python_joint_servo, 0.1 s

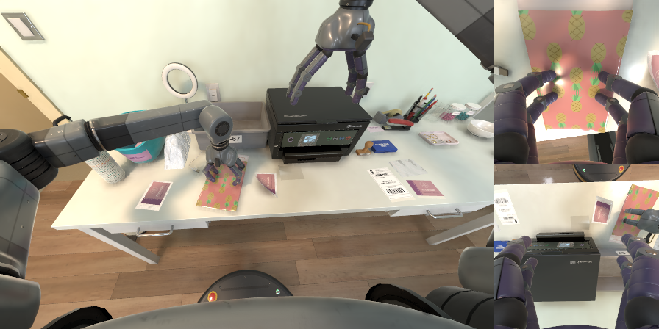R joints 107 55 -78 89 -80 115 127, 567 -245 356, 0 0 -100, 0 100 0, 151, tips 22 -87 176, 22 87 176, -22 87 176, -22 -87 176. L joints 87 40 -96 98 -94 83 -46, 551 61 22, 0 0 -100, -24 -97 0, 72, tips 22 46 176, 22 -45 176, -22 -45 176, -22 45 176. Torso joints 503. Camera 129 -5 572, 66 -4 -75, -6 -100 0
right.servo_j([1.866, 0.960, -1.369, 1.554, -1.393, 2.013, 2.223])
right.gripper.move(0.151)
right.move_thumb(0.022, -0.087, 0.176)
right.move_index(0.022, 0.087, 0.176)
right.move_middle(-0.022, 0.087, 0.176)
right.move_ring(-0.022, -0.087, 0.176)
left.servo_j([1.511, 0.699, -1.667, 1.708, -1.637, 1.446, -0.802])
left.gripper.move(0.072)
left.move_thumb(0.022, 0.046, 0.176)
left.move_index(0.022, -0.045, 0.176)
left.move_middle(-0.022, -0.045, 0.176)
left.move_ring(-0.022, 0.045, 0.176)
torso.move(0.503)

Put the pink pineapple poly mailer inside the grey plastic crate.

right.servo_j([1.864, 0.956, -1.371, 1.547, -1.395, 2.012, 2.219])
left.servo_j([1.495, 0.692, -1.675, 1.695, -1.649, 1.430, -0.811])
left.move_index(0.022, -0.046, 0.176)
left.move_middle(-0.022, -0.046, 0.176)
left.move_ring(-0.022, 0.046, 0.176)
